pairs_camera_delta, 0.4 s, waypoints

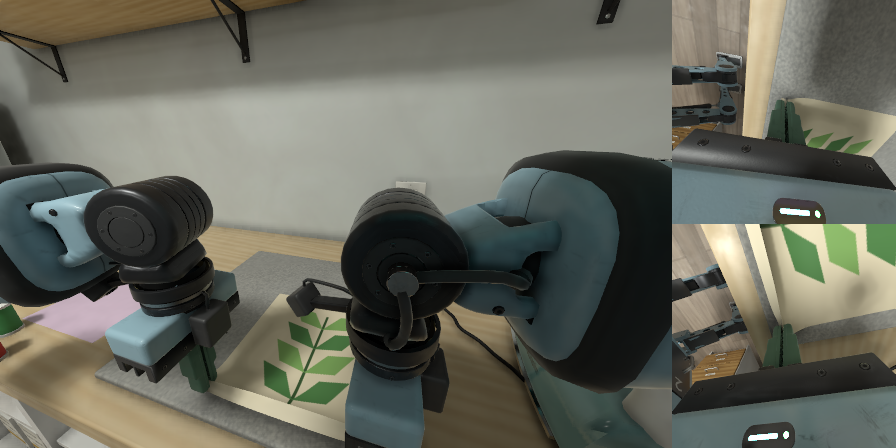R 43 210 223, 0 94 34, 27 -33 91, 2. L -165 189 278, -1 94 34, 28 -33 90, 2. Camera 318, 0 -94 -34

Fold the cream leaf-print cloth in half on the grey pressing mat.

R: position x=+14 y=-60 z=+36 rotation rx=-4.7 ry=-0.4 rz=+1.2 grip=-2 | L: position x=+16 y=-59 z=+37 rotation rx=-4.4 ry=-0.5 rz=+1.3 grip=-2
